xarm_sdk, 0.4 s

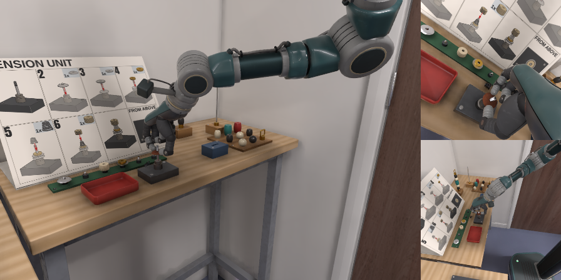R 487 -199 905, 0 4 -100, 98 -19 -1, 11, tips 18 28 107, 18 64 108, 6 44 68, -10 42 60, -22 40 54. Base. Camera 26 254 1154, 54 -78 -31, -82 -57 2
arm.set_servo_cartesian([486.5, -199.2, 904.6, -179.6, -2.4, 78.7])
arm.set_gripper_position(94)
arm.move_thumb(17.8, 28.1, 106.5)
arm.move_index(17.9, 63.9, 107.8)
arm.move_middle(6.4, 43.6, 67.5)
arm.move_ring(-9.6, 41.8, 60.0)
arm.move_little(-21.5, 40.4, 54.1)
base.move(0.0, 0.0, 0.0)

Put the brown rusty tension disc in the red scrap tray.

arm.set_servo_cartesian([487.4, -199.1, 910.2, -179.5, -2.3, 78.7])
arm.set_gripper_position(63)
arm.move_thumb(17.4, 29.7, 105.2)
arm.move_index(18.5, 60.0, 106.1)
arm.move_middle(6.4, 43.6, 67.4)
arm.move_ring(-9.7, 41.9, 59.9)
arm.move_little(-21.0, 40.4, 54.8)
base.move(-0.1, 0.0, 0.0)
